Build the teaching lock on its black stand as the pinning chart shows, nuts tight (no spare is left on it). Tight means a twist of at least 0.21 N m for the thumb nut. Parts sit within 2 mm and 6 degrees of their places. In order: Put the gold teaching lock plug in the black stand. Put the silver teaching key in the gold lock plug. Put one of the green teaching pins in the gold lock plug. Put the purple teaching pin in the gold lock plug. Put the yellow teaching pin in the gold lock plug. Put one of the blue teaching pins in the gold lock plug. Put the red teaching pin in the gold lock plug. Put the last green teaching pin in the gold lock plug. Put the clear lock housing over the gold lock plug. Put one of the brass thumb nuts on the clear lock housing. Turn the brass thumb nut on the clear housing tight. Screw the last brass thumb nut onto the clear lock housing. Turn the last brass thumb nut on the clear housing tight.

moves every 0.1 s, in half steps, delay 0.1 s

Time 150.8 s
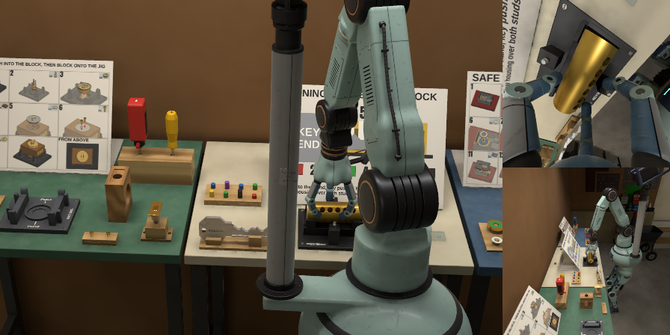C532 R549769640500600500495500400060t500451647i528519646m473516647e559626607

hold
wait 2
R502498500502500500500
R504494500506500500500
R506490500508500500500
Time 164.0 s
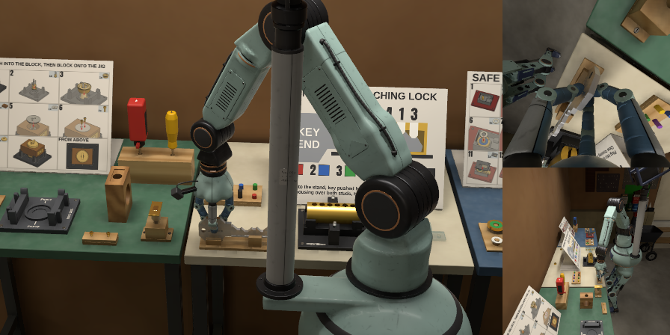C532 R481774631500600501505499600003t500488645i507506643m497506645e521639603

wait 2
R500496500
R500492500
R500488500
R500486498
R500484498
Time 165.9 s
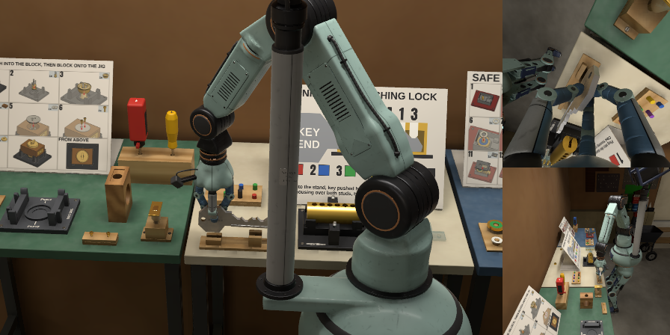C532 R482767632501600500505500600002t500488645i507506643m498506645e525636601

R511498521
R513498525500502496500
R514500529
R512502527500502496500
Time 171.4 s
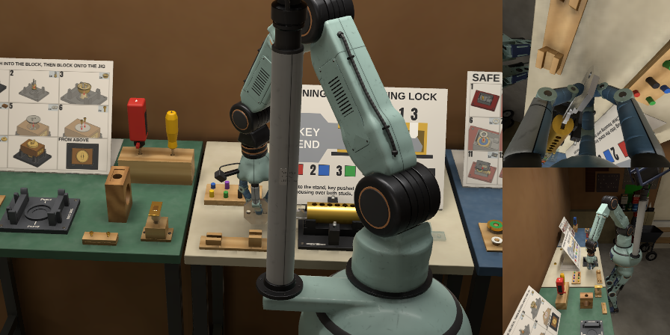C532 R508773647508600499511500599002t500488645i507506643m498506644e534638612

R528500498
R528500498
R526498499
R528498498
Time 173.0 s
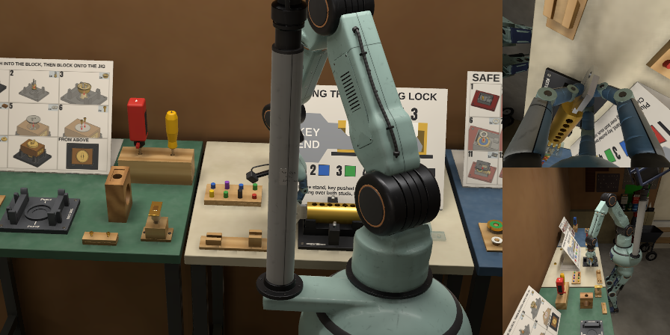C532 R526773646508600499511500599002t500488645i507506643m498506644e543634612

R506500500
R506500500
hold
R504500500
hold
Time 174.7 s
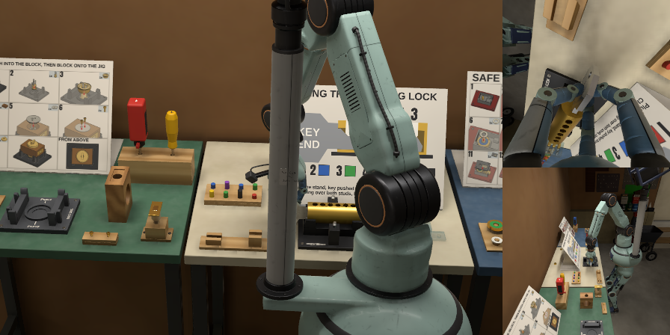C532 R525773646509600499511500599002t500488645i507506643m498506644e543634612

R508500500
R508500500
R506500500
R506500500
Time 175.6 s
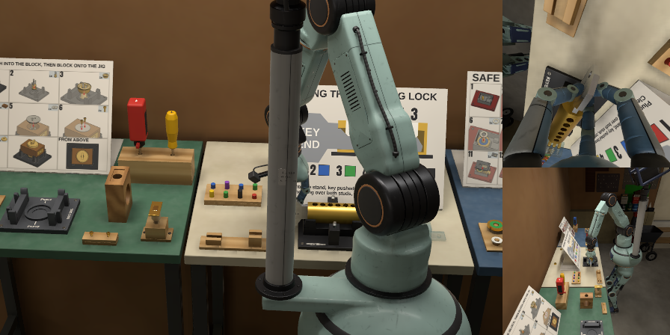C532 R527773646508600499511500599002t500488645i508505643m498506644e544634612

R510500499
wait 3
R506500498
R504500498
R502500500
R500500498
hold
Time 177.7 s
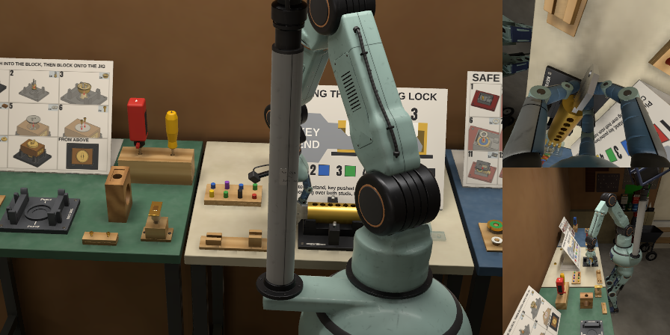C532 R527773646509600499511500599020t500478646i514509645m488510645e544634612

Ri503501501
Rm496499502
hold
Rm495499501
Rm495499501
R500490498500500502500
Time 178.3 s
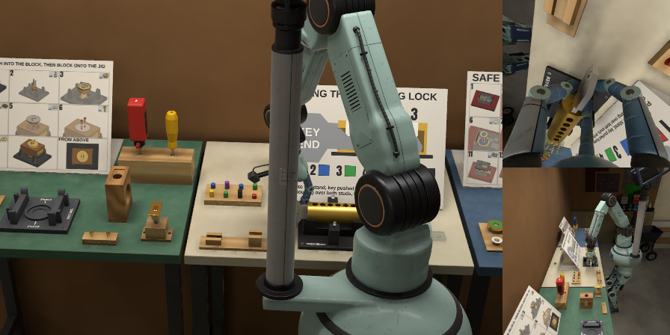C532 R527773646509600499511500599027t500478647i519511646m483512647e544634612

R500478498m495499501
R498468500500500504500
R496464502m501500500
R496466502502500504500m502501499
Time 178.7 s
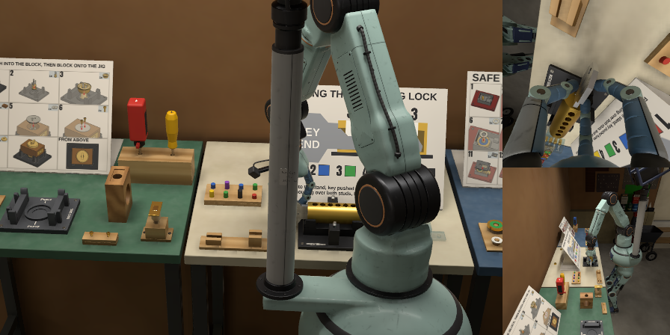C532 R526769646507600499511500599029t500478647i519511646m478510647e545631609

R496472502
R498484500
Rm501500500
R500500500500498500500
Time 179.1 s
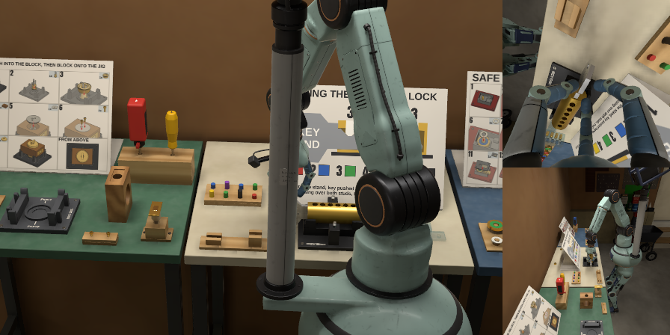C532 R526763646505600500511499599028t500478647i519511646m480511646e548628605

R500500500
hold
R498498502t500501500i499500500
R487496513500500502500t500505498i495497498m505497498
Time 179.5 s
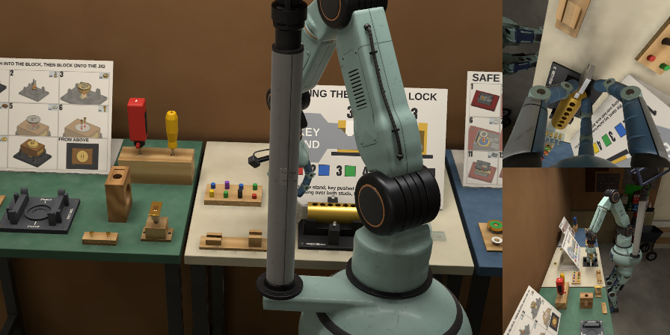C532 R526763646505600500510499600028t500478647i519511646m481511647e548628605

R473494523500498504500t500501500i499500500m501500500
R456494536498496504500t500505498i495497498m505497498
R442496545498494504500t500499501i501500501m499500501
R435498552500496504500
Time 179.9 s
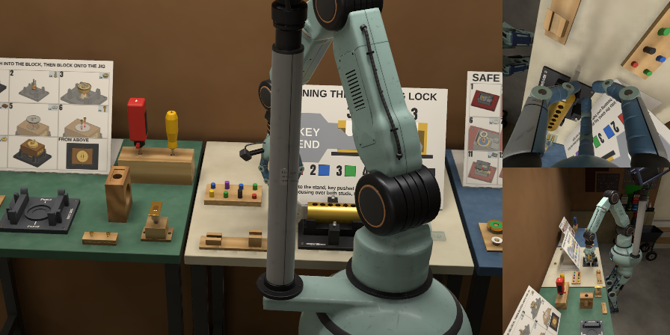C532 R518761653503600500508500600020t500482646i515509645m484509645e546630607

R435502552i502501501
R437508550500498502500
R437512548500498504500
R435516548502498504500
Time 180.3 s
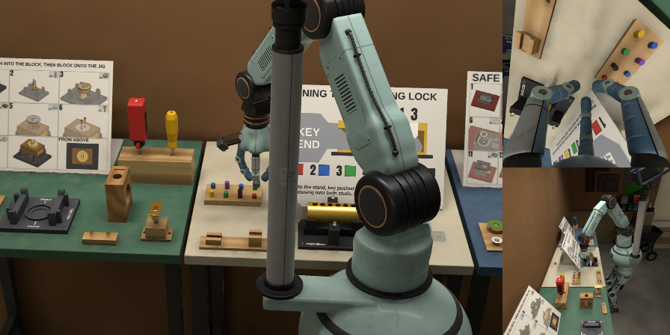C532 R504762664501600499506501600023t500481647i517510646m483510646e539636613

R436522546
R440534537
R448544529
R463546520
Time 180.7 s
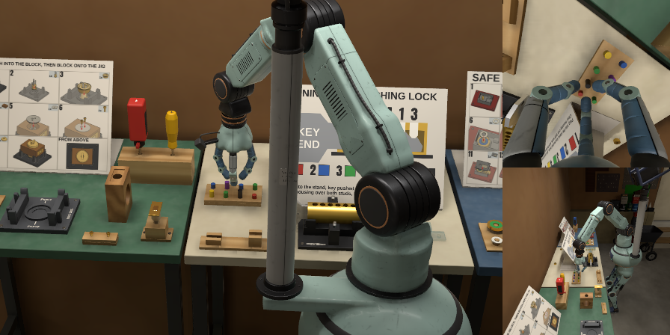C532 R491768673501600500505500600023t500481647i517510646m483510647e531647620

R479538511
R490522505
hold
hold
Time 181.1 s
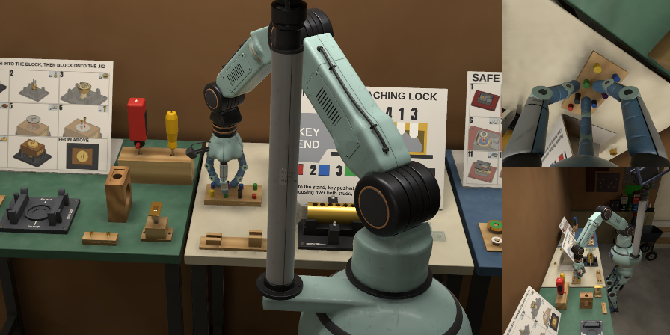C532 R486775675500600500505500600023t500481647i517510646m483510647e526654624

hold
R500506500
R500514500
R500520500
R502520500
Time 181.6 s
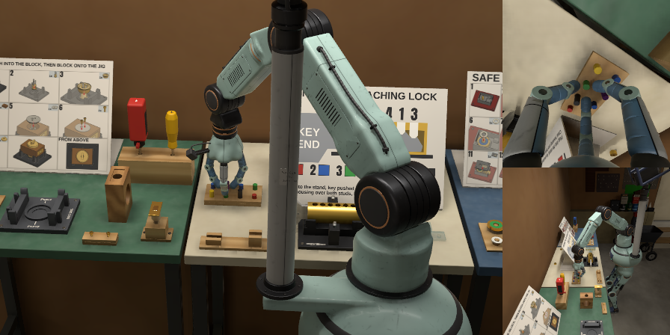C532 R486776675500600501505499600023t500481647i517510646m483510647e526655624

R500518500
R500514500
R500508500
R500504500
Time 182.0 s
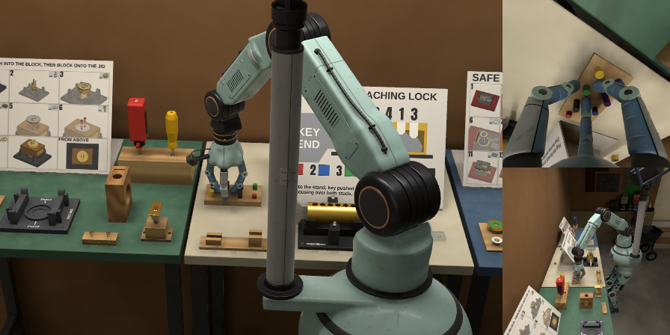C532 R486780675500600500505500600023t500481647i517510646m483510647e525657625

hold
hold
hold
Rt500506500i496498500m504498500
hold
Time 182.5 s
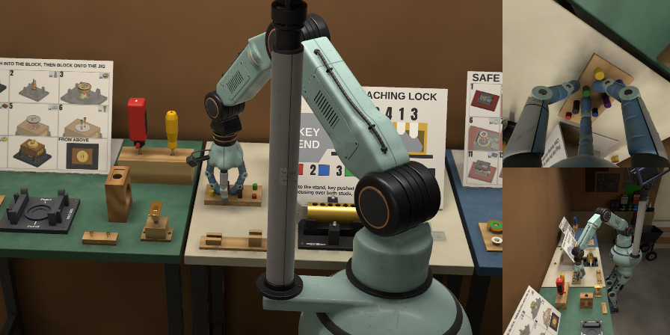C532 R486781675500600501505499600023t500481647i517510646m483510647e525658625

Rt500506500i496498500m505498500
Rt500501500i496498500m505498500
R500502500i496498500m504498500
Rt500503499i499499500m501499500
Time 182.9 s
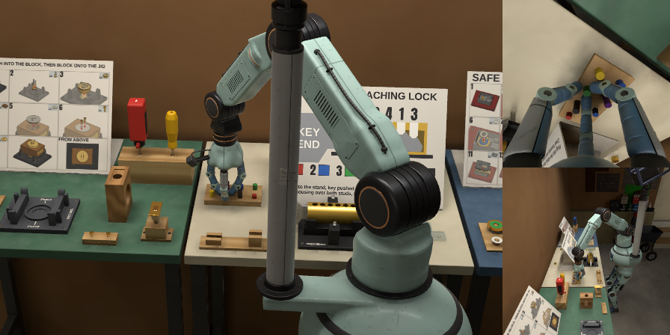C532 R486781675500600500505500600013t500485647i512507647m488507647e525657625

Rt500507497i496498497m504497497
Rt500508497i495497496m506497496
hold
hold
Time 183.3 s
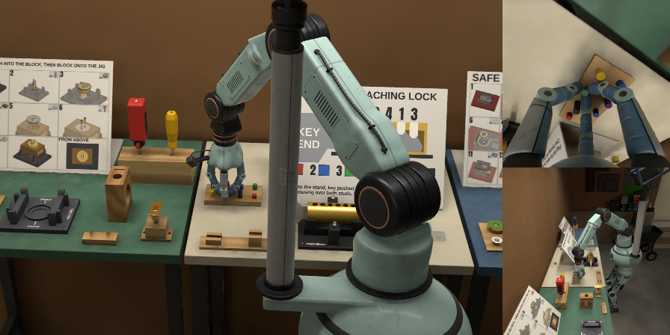C532 R486781674500600500505500600009t500486647i510506645m490506645e525658625

Rt500508496i495497497m505497497
Rt500509496i494496497m506496497
Rt500510495i493496496m507496496
Ri491495496m509495495
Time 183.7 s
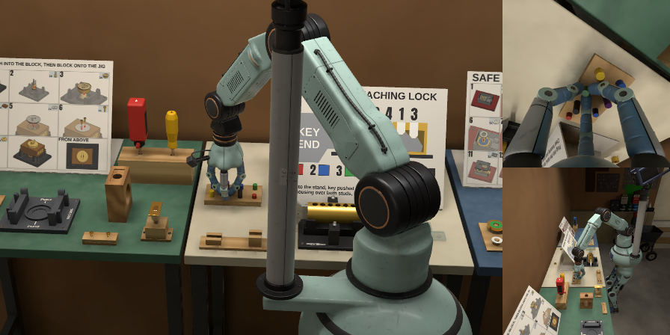C532 R486781675500600500505500600008t500488646i510506645m490506645e525658625

Rt500509495i490494494m510494494
R500496500
R500490500t500510495m511493493
R500486500
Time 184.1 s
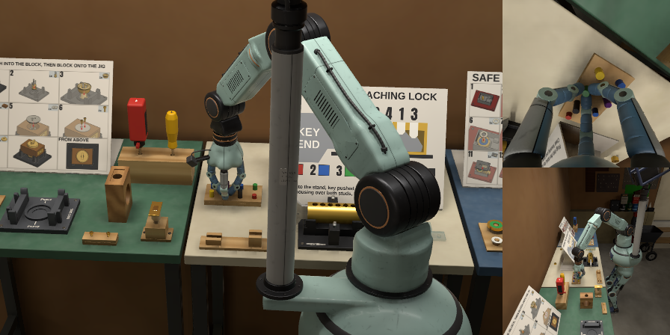C532 R486780675500600500505500600007t500488646i510506645m490506645e525657625

R500482500
R500482500
R500484500
R500490500
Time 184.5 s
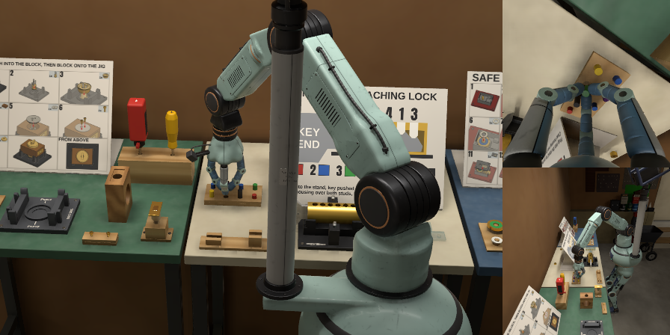C532 R486777675500600501505499600007t500488646i510506645m491506645e526655624

hold
R500498500
hold
hold
R502490498
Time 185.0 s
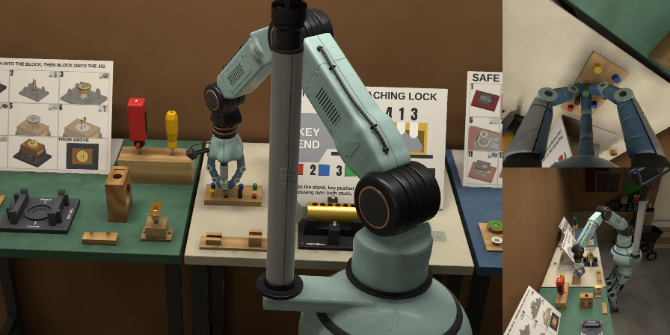C532 R486776675500600501505499600007t500488646i510506645m491506645e526654624

R508476498498500500500
R516464493
R525458489496500500500
R537456482496500500500
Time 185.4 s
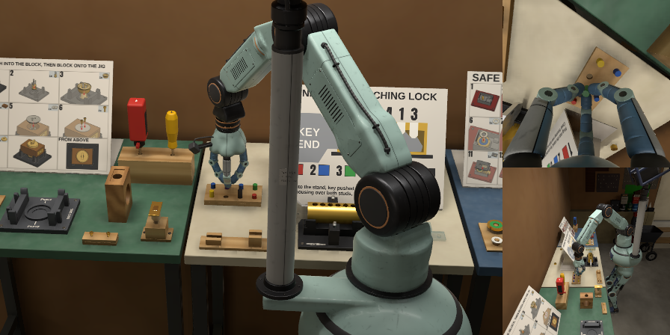C532 R489770674500600500505500600007t500488646i510506645m491506645e528651622

R547460473494500500500t500509496i489494494m511494494
R550466469494500500500
R554472467
R556478465496500502500
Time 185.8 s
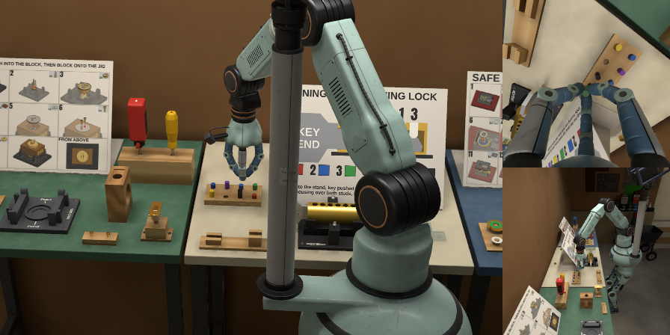C532 R499762668499600496505504600007t500488646i509506645m491506645e535642618

R556484463494500502500
R558490465494500500500
R560496465494500500500
R560498467
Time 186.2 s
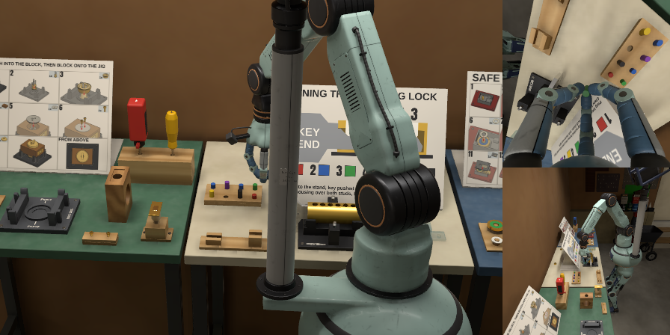C532 R511759660498600493505507600007t500488646i509507645m491506645e543634613

R560498467496500502500
R560498467494500502500
R562498469
R562500471496500500500
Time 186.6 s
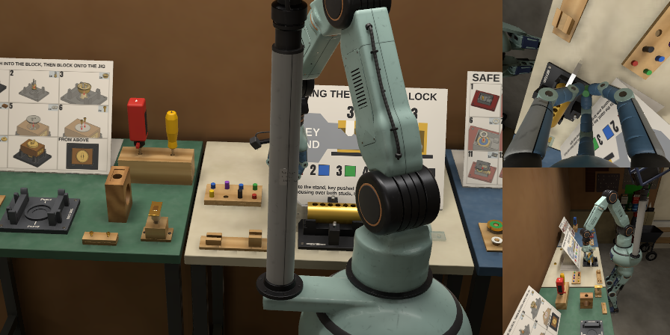C532 R525758652496599490505510599007t500488646i509507645m491506645e550629609

R560502471494498500500m512495493
R557508475494498502500
R549514479
R531516488
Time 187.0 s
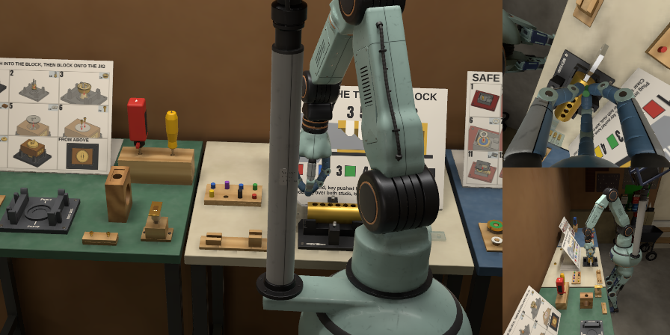C532 R537759646494599487504513599007t500488646i510507645m491506645e557627607

R512516495
R502514498
R500508500
R502504500
